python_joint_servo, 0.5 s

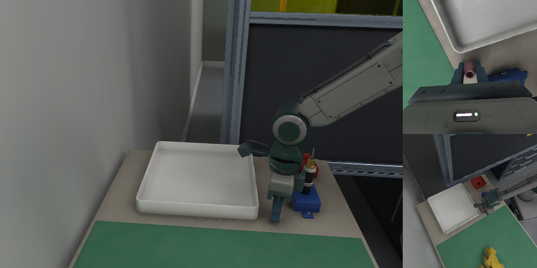R joints -34 20 -26 116 12 46 -3, 485 90 22, 0 0 -100, 8 -100 0, 25. Torso joints 424. Camera 438 699 523, 32 -83 -46, -93 -37 2
arm.servo_j([-0.589, 0.350, -0.450, 2.022, 0.204, 0.809, -0.055])
arm.gripper.move(0.025)
torso.move(0.424)

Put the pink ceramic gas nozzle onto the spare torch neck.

arm.servo_j([-0.443, 0.202, -0.274, 1.928, 0.060, 1.010, -0.956])
arm.gripper.move(0.014)
